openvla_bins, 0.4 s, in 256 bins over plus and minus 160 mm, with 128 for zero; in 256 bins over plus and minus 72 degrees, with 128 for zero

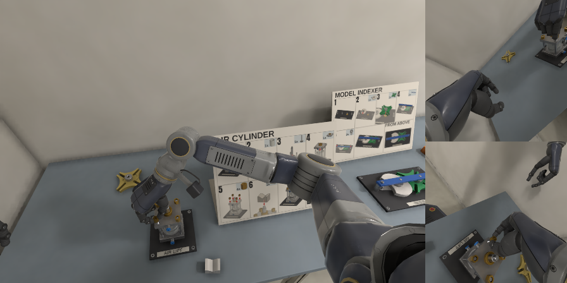R -154 204 559, 0 74 67, -85 35 -39, 1, tips 15 35 124, 16 58 125, 6 45 62, -10 43 56, -22 42 50. L -429 218 413, 0 74 67, -4 67 -74, 12, tips 15 -28 124, 15 -66 125, 7 -44 74, -10 -40 66, -21 -39 60. Base. Head -18 42. Camera 672, 0 -74 -67

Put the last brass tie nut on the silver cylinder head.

128 134 134 128 128 128 0 128 128 128 128 128 128 128 128 128 128 128 128 128 128 128 128 128 128 128 128 128 29 128 128 128 128 128 128 128 128 128 128 128 128 128 128 128 128 128 128 128 128
